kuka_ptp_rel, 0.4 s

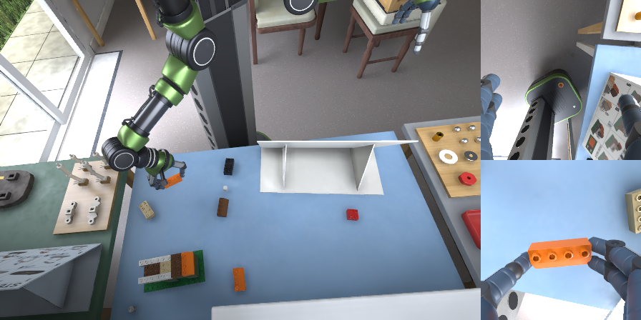R joints 82 -17 87 13 -108 20, 126 -388 89, -1 0 -100, -20 -98 0, 58, tips 0 -38 145, 12 37 147, -12 37 147. L joints 54 -7 119 42 -107 105, 328 441 329, 0 0 -100, 82 -58 0, 126, tips 0 75 145, 12 -74 147, -12 -74 147. Torso joints 831. Base. Camera 634 -374 863, -46 24 -86, 60 79 -10

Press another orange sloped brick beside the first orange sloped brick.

R: PTP_REL {A1 -3.34, A2 0.64, A3 2.08, A4 11.11, A5 4.42, A6 18.53}
R: GRIP(43.3)
